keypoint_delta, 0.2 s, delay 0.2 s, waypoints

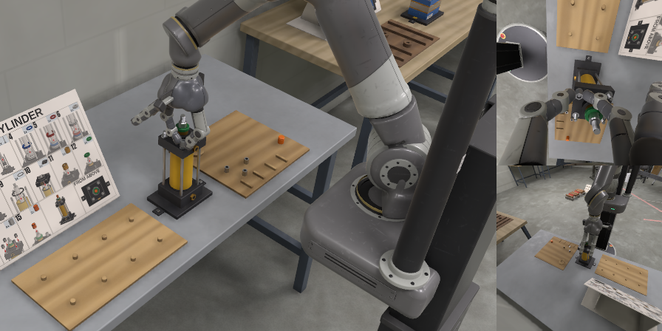R -73 881 1212, 0 100 0, -83 1 56, 11, tips 0 -19 176, 30 122 159, 0 16 179, -30 122 159. Base. Camera 1101, 6 62 79, 100 -10 0

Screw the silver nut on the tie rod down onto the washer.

R501500500512500525487500475t500496500i500502499m500505499r500501499 B500500500
